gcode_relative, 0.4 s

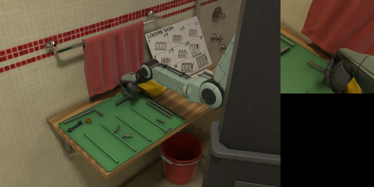R 469 479 30, 9 9 -99, 68 72 13, 0, tips 22 46 129, 24 67 131, 8 54 76, -13 51 67. Base. Camera -695 205 832, 82 15 -55, 18 -98 0

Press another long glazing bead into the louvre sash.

G91 G1 X-5.0 Y-6.2 Z-15.9
